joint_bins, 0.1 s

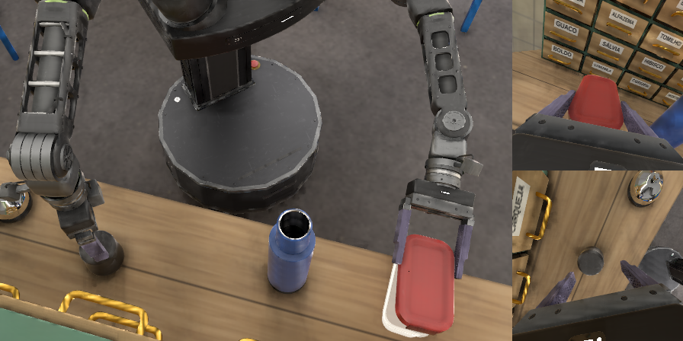R joints 28 33 -8 59 -12 77 -114, 512 -557 111, 0 1 -100, -99 15 0, 100. L joints 10 84 48 40 5 17 -73, 863 -68 91, 69 -67 -27, -66 -74 14, 97. Torso joints 535. Camera 984 -482 1024, -41 23 -88, 49 87 -1

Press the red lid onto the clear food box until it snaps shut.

128 128 128 128 128 128 128 232 130 131 133 128 127 128 122 210 128
